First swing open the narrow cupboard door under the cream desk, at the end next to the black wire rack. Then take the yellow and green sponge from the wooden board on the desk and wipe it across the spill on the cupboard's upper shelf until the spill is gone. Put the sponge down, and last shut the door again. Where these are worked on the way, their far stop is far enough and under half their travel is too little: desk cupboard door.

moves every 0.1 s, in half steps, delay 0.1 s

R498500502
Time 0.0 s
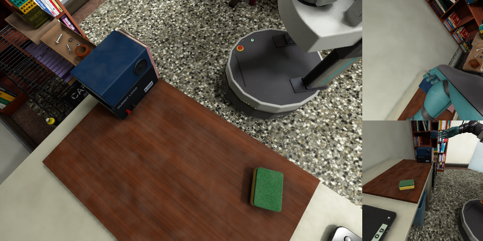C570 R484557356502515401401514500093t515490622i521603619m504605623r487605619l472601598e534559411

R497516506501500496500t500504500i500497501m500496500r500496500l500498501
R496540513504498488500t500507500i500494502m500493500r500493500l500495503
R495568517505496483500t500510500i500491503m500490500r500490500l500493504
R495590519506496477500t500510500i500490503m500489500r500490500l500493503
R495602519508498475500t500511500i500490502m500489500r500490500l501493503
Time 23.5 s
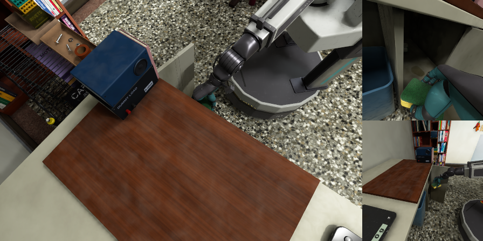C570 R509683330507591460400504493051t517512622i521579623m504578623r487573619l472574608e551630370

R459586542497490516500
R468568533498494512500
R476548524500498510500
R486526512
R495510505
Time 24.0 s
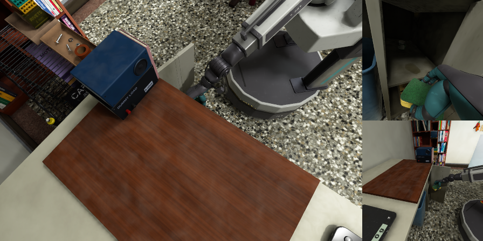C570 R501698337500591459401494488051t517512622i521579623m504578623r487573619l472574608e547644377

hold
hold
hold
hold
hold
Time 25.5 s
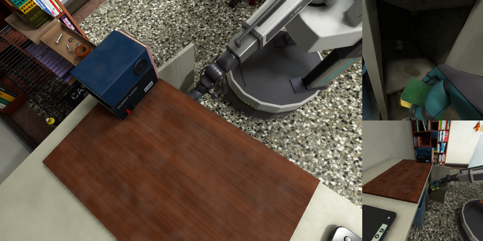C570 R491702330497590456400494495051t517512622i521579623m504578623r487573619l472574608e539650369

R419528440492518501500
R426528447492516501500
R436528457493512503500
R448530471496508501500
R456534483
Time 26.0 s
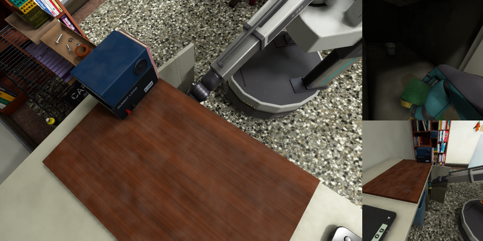C570 R474709317491587452400493507051t517512622i521579623m504578623r487573619l472574608e526657357

R463532482498502502500
R466524472
R470514459
R472508449
R476508439
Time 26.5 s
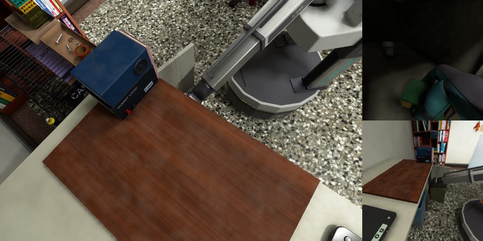C570 R464714308489587452401492508051t517512622i521579623m504577623r488571618l472574608e515664347

R476508435
R473508445498500498500
R468508462
R479506492
R501508529
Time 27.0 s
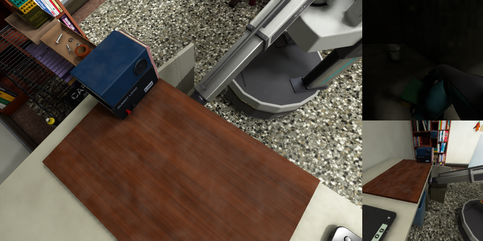C570 R457715297489587452401492508051t517512622i521579623m504577623r488570618l472574608e508665336

R517506556
R524506565r499500501
R526506565
R526506565
R533496558
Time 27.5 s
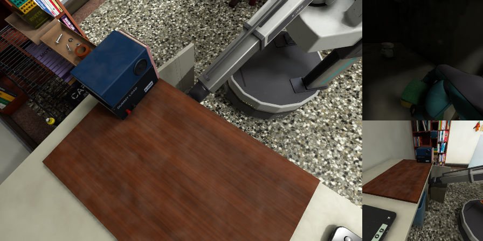C570 R463714312489587451401492508051t517512622i521579623m504578623r489574620l472574608e514664351

R547474544
R561452538505500497500
R572446544513500496500
R577454551519502495500
R574460555523502494500
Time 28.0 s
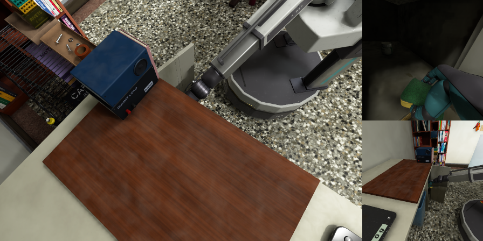C570 R479704325491590458401494509051t517512622i521579623m504578623r487573620l472574608e530652360

R562466551521500495500
R548476540515500494500
R530486525511500496500
R512494510
hold
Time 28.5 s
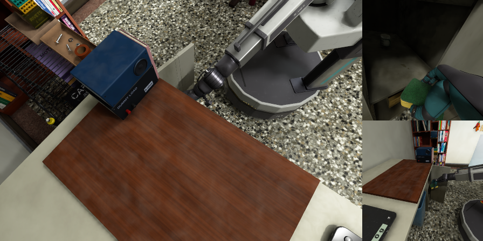C570 R490699334493595470400496508051t517512622i521579623m504578623r487573620l472574608e539644364

hold
R480506485496498501500
R459512467492496501500
R441520452488494502500
R429524440483494503500
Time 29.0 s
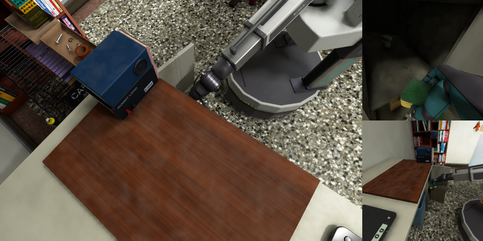C570 R483701327494593465400495506051t517512622i521579623m504578623r487573620l472574608e532647361

R422528434481494503500
R421528436481494503500
R430528448483494503500
R440530460487496504500
R452532474
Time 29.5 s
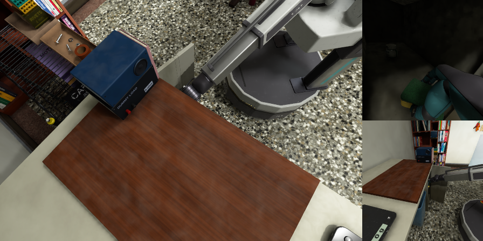C570 R464709312494587452400494501051t517512622i521579623m504578623r487573620l472574608e514659352

R460534483
R463528482
R460520471
R460510459
R463508455
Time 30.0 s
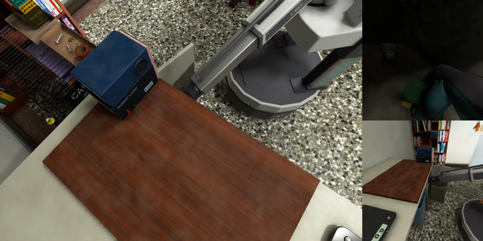C570 R453714305493587451400492501051t517512622i521579623m504577623r488571619l472574608e503665345

R473508481
R488508514
R510508540
R530504552
R547486546
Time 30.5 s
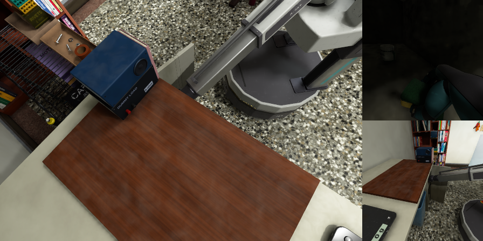C570 R452714308492587451400492501051t517512622i521579623m504578623r489574620l472574608e503665348

R559468538
R571454538505500497500
R581456548511500496500
R584464555515500496500
R585470561517500497500
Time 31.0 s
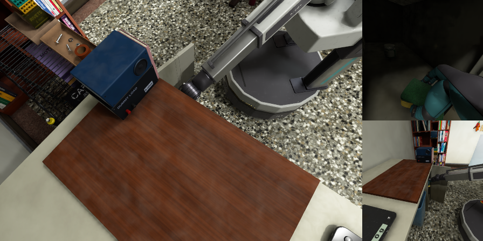C570 R471705320494590457400494501051t517512622i521579623m504578623r487573620l472574608e521653358

R583472560517500497500
R578474556517500497500
R563480545515500496500
R543486534511502498500
R523494518
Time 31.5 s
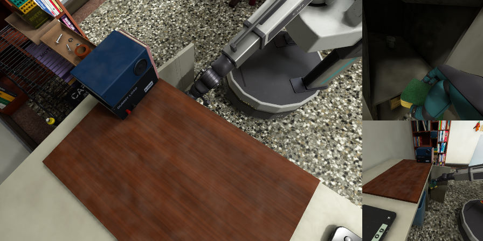C570 R489699333495595469400495501051t517512622i521579623m504578623r487573620l472574608e538644366

R507498505502500498500
hold
hold
R516478499498502498500
R534454493494506497500
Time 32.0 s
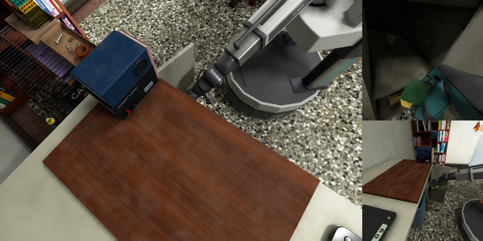C570 R492697334496595469400496502051t517512622i521579623m504578623r487573620l472574608e540642366

R551432488492510497500
R557422485495512495500
R560414480497514493500
R559412475497516491500
R560414471500514490500
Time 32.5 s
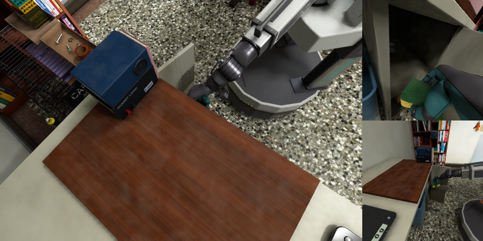C570 R507676329496594466401501514051t517512622i521579623m504578623r487573620l472574608e554624362

R558414469502514490500
R558412469503514492500
R558412469503512492500
R560412469503510494500
R560414469503508496500
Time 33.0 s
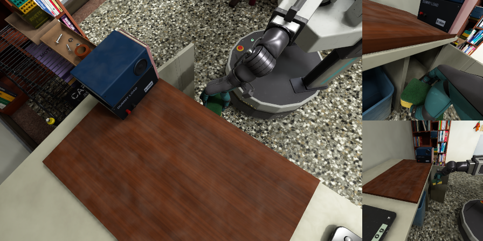C570 R523653321497595468404506527051t517512622i521579623m504578623r487573620l472574608e567604353

R560414471500508498500
R560412469500506498500
R560414467498504500500
R559416463498502502500
R556416455495502505500
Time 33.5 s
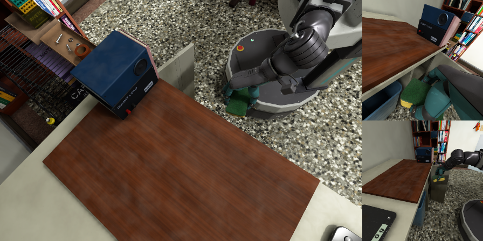C570 R539630312495595468405505532051t517512622i521579623m504578623r487573620l472574608e580585345

R550422443493500507500
R538430429492498509500
R526442415490498509500
R512458403490496511500
R504472393490496511500
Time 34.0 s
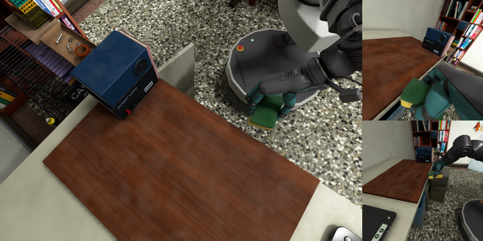C570 R548613292487592462405500531051t517512622i521579623m504578623r487573620l472574608e590574329

R496486390490496511500
R492498391490494509500
R490508391492494509500
R489512393493496507500
R488518399
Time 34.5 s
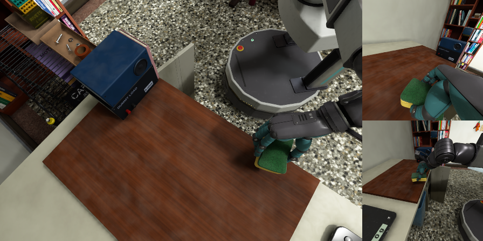C570 R546613263481588456404494528051t517512622i521579623m504578623r487573620l472574608e590576304

R489522409496498501500
R491526432498498502500
R493530458
R491532480
R491532490
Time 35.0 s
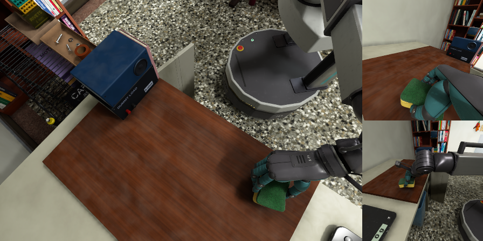C570 R544620247481587455404493527051t517512622i521579623m504578623r487573620l472574608e588582290

R495520495
hold
hold
hold
Rt498500500i500501500m500502500r500501501l500502500
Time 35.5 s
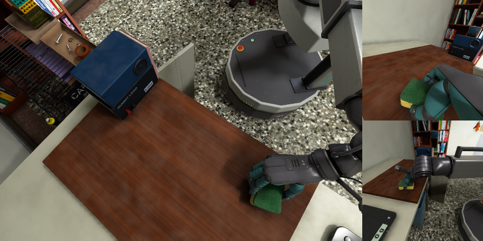C570 R544622246481587454404493527051t517512622i521579623m504578623r488574620l472574608e588585289

Rt498491501i500510500m500512501r500513502l500511498
Rt499483500i500520497m500522500r500524501l499521494
Rt499483499i500521496m500522499r500526500l500523492
Rt500487499m500515499r500520497
hold
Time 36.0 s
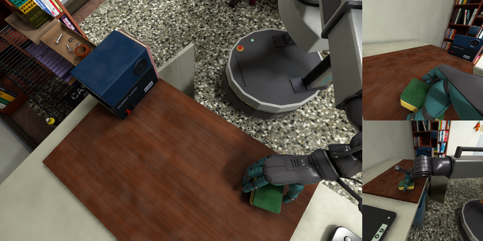C570 R544623246481587454404493527093t515493622i521602620m504602623r488602621l472599600e588585289

Rm500503500
Rl500501499
hold
R498498502
R499484506
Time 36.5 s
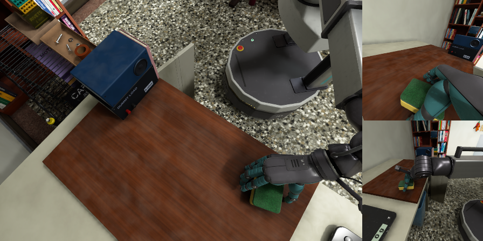C570 R544622246481587454404493527093t515490622i521603619m504605623r488606620l472601598e587585289

R502462512
R500448524498496498500
R495444542499492496500
R483448564497486491500
R471458586498482488500
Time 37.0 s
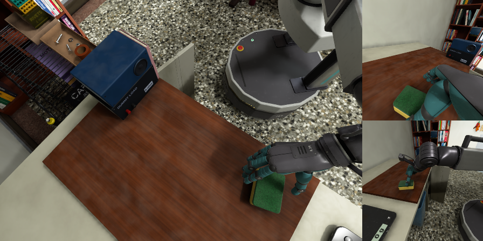C570 R543611255486587452402496522093t515490622i521604619m504605623r488606620l472601598e585574300

R461470601498478488500
R456480604500476490500
R452492604502476490500
R451498601503478492500
R449506601503480494500
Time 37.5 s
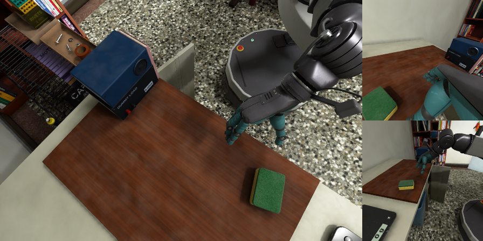C570 R534606279504587451400506503093t515490622i521604619m504605623r488606620l472601598e573569325

R447508601503480494500
R447512601503480494500
R447514601503480496500
R445516600503480496500
R443516600503482496500
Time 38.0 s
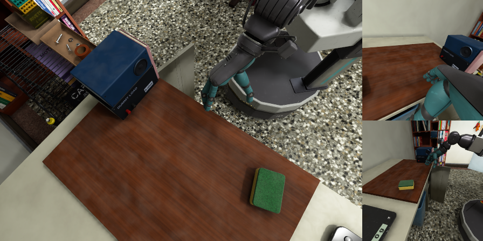C570 R522609306517588455402510484093t515490622i521604619m504605623r488606620l472601598e558570352

R443516598502482498500
R445518598502480498500
R443518596500480498500
R441518596500482500500
R441518596498482502500
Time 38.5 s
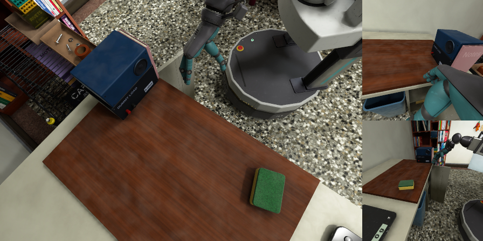C570 R506614334527587460407512465093t515490622i521604619m504605623r488606620l472601598e538575380

R441520598498480502500
R441520596497480504500
R440524595495480503500
R438528593495480503500
R437532589495480505500
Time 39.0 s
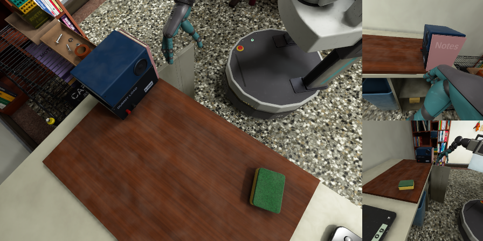C570 R491620359532586461415508447093t515490622i521604619m504605623r488606620l472601598e520581403

R437540585495480507500
R438550581495480507500
R444562570495480505500
R449578561497476504500
R463592542499474504500
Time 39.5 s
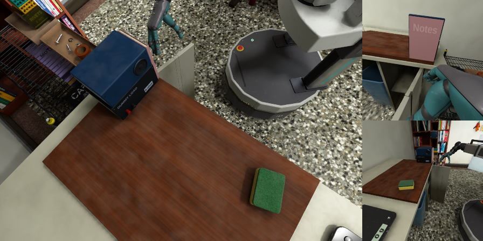C570 R477633378535586463426501433093t515490622i521604619m504605623r488606620l472601598e505591418

R478600523500472502500
R497600506502474502500
R514588490502480500500
R528570478502488500500
R537554472
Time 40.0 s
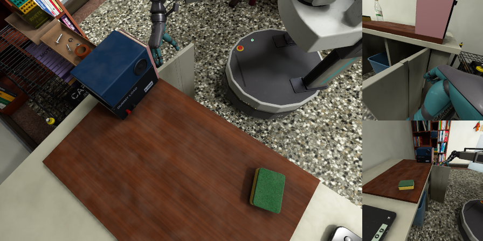C570 R477659380541586471443500418093t515490622i521604619m504605623r488606620l472601598e494615421

R543536461
R545516447
R541502436i502500500
R534500429
R522498427496500501500
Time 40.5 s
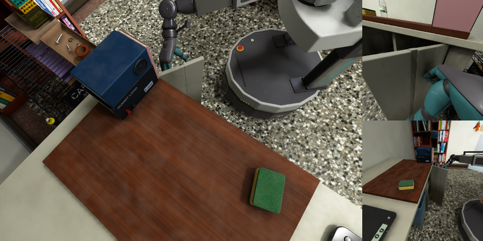C570 R487664366541587472443500418093t515490622i521603619m504605623r488606620l472601598e504618408

R510498427491500503500
R499500433491500505500
R492500440491500507500
R490500452491500507500
R488498464491502505500
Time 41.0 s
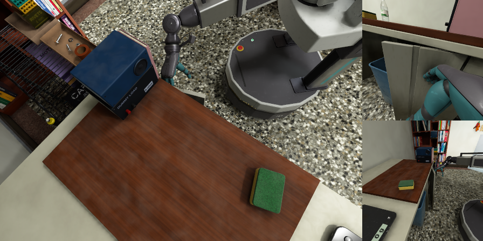C570 R487664348537586466444492418093t515490622i521603619m504605623r488606620l472601598e505620396

R487498471491502505500
R486500475493500505500
R489500482495500503500r500504498
hold
R499500496r499504498
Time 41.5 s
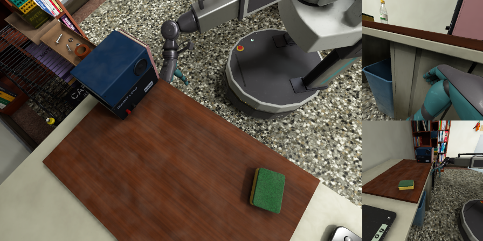C570 R485664343534586462443487419093t515490622i521603619m504603623r488602621l472601598e504622393

Rm500503499
R498500498r499506497
R505500509m501505499r500507497
R517500529r500508497
R525500555m500502500
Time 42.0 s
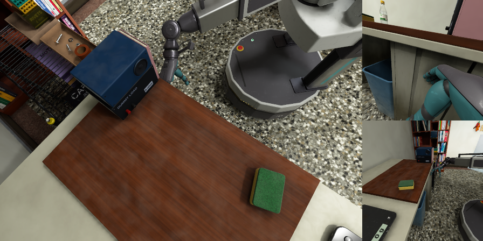C570 R486664345534586462443486419093t515490622i521603619m504606623r487607618l472601598e506622395

R528500576m500499500r500499501
R526500575r500497502
R520500560
R512502540
hold
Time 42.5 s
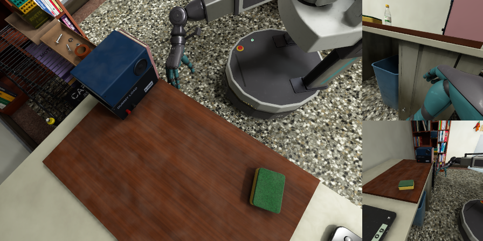C570 R492664361534586461443486419093t515490622i521603619m504605623r487606619l472601598e512622409

hold
R500500500
hold
hold
hold
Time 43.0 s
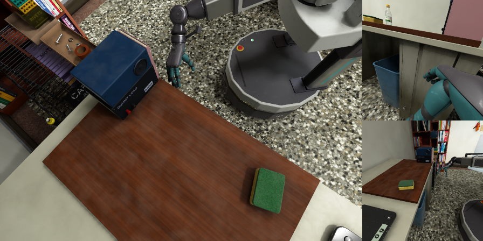C570 R493664361534586462443486419093t515490622i521603619m504605623r487606620l472601598e512622409

hold
hold
hold
hold
hold
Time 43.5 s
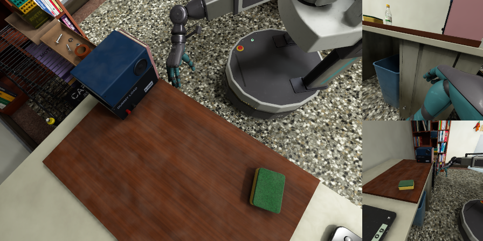C570 R493664361534586462443486419093t515490622i521603619m504605623r487606620l472601598e512622409

hold
hold
hold
hold
hold
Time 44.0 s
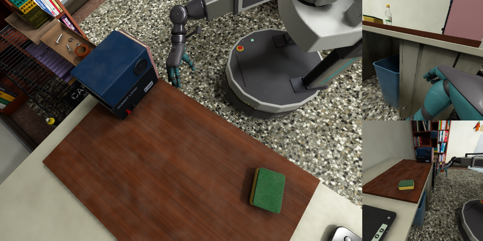C570 R493664361534586462443486419093t515490622i521603619m504605623r487606620l472601598e512622409

done
